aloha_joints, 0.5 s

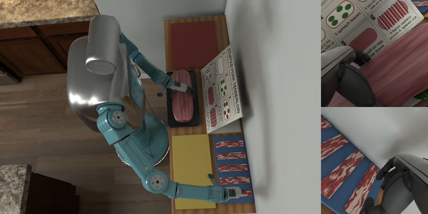R joints 46 57 -62 51 87 -29 -11, 522 -544 916, 0 0 -100, 100 -7 0, 27, tips 16 17 106, 16 76 108, 6 43 74. L joints 7 18 -53 113 -15 -69 53, 358 34 908, 10 -11 -99, -99 13 -11, 96, tips 16 21 118, 22 -111 121, 2 -106 122. Torso joints 452. Base. Camera 288 -636 2367, -4 39 -92, 99 -11 -9
[0.129, 0.315, -0.921, 1.974, -0.259, -1.202, 0.931, 1.00, 0.016, 0.021, 0.118, 0.022, -0.111, 0.121, 0.002, -0.106, 0.122, 0.809, 0.996, -1.078, 0.886, 1.510, -0.512, -0.197, 0.28, 0.016, 0.017, 0.106, 0.016, 0.076, 0.108, 0.006, 0.043, 0.074, 0.452, 0.000, 0.000, 0.000]

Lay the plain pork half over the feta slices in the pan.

[0.131, 0.316, -0.918, 1.979, -0.247, -1.206, 0.928, 1.00, 0.014, 0.016, 0.119, 0.022, -0.108, 0.122, 0.003, -0.094, 0.122, 0.808, 0.997, -1.078, 0.887, 1.510, -0.512, -0.197, 0.28, 0.016, 0.017, 0.106, 0.016, 0.076, 0.108, 0.006, 0.043, 0.074, 0.452, 0.000, 0.000, 0.000]
